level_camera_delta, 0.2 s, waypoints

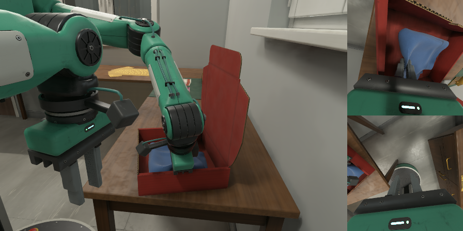R -130 234 267, 0 100 0, -35 0 -94, 30. L 19 374 512, -2 90 44, -16 -44 88, 7. Base. Camera 404, 1 39 92, 100 -2 0

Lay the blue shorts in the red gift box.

R500500500 L499501503499500500515 B500500500
